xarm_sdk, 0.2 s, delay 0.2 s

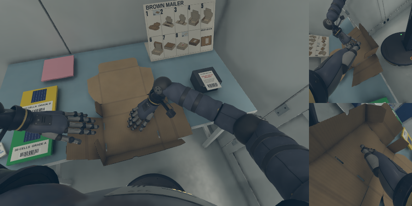R 428 62 814, 13 -19 -97, -48 85 -23, 28, tips 56 104 74, 27 141 100, 4 153 102, -18 145 97, -40 122 85. L 251 332 968, -4 10 -99, -37 92 10, 30, tips 56 -104 74, 26 -144 96, 5 -154 101, -18 -145 97, -39 -123 85. Base. Head 7 58. Camera 116 8 1475, 52 6 -85, 12 -99 0
right.set_servo_cartesian([428.2, 62.3, 814.3, -166.7, 1.2, -150.2])
right.set_gripper_position(249)
right.move_thumb(55.7, 104.0, 74.0)
right.move_index(26.8, 140.8, 100.4)
right.move_middle(4.3, 153.4, 101.7)
right.move_ring(-17.6, 144.9, 97.4)
right.move_little(-39.7, 122.5, 84.9)
left.set_servo_cartesian([250.6, 331.6, 968.1, 174.1, 0.1, -158.4])
left.set_gripper_position(270)
left.move_thumb(56.0, -103.6, 74.2)
left.move_index(26.4, -143.8, 96.4)
left.move_middle(4.9, -154.4, 101.2)
left.move_ring(-17.6, -144.5, 97.0)
left.move_little(-39.5, -122.7, 85.1)
base.move(0.0, 0.0, 0.0)
head.move(6.8, 58.4)

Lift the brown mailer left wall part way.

right.set_servo_cartesian([427.6, 56.0, 804.5, -162.1, -0.1, -150.1])
right.set_gripper_position(114)
right.move_thumb(56.4, 103.3, 74.1)
right.move_index(26.4, 143.9, 95.9)
right.move_middle(6.3, 131.8, 120.3)
right.move_little(-39.8, 122.5, 84.8)
left.set_servo_cartesian([298.8, 287.5, 950.6, 162.9, 0.0, -159.0])
left.set_gripper_position(267)
left.move_thumb(56.4, -103.5, 74.6)
left.move_index(25.9, -143.4, 96.4)
left.move_middle(4.9, -153.4, 101.4)
left.move_ring(-17.9, -144.7, 96.7)
left.move_little(-39.8, -122.5, 84.4)
base.move(-0.1, 0.0, 0.0)
